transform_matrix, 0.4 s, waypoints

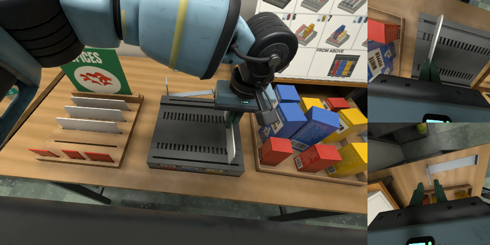R 511 -577 952, 0 0 -100, -100 2 0, 26. L 442 -97 937, -1 1 -100, 1 100 1, 2. Base. Camera 196 6 1272, 58 5 -81, 8 -100 0
right matrix: -0.017 -1.000 -0.002 0.511 -1.000 0.017 -0.003 -0.577 0.003 0.002 -1.000 0.952; gripper: 0.026
left matrix: -1.000 0.013 -0.009 0.442 0.013 1.000 0.008 -0.097 0.009 0.008 -1.000 0.937; gripper: 0.002
base: 0.000 0.000 0.000

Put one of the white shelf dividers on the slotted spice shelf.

right matrix: -0.016 -1.000 -0.002 0.511 -1.000 0.016 -0.002 -0.577 0.002 0.002 -1.000 0.952
left matrix: -1.000 0.018 0.000 0.443 0.018 1.000 -0.004 -0.097 0.000 -0.004 -1.000 0.928; gripper: 0.000
